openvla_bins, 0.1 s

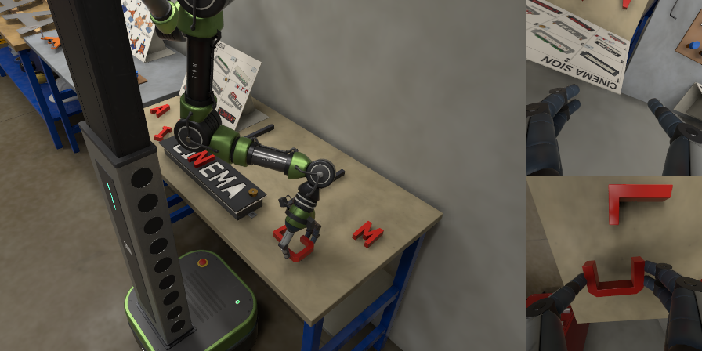R 100 197 1176, 2 77 64, 75 -43 50, 74, tips 0 -45 145, 12 46 147, -12 46 146. L -277 -687 1770, 0 77 64, -84 -34 41, 96, tips 0 57 146, 12 -56 147, -12 -56 147. Base. Camera 961, 0 -77 -64

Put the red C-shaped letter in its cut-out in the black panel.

135 112 141 127 129 121 120 128 128 128 128 128 128 128 128 128 128 128 128 128 128 128 194 128 128 128 128 128 128 128 128 128 128 128 128
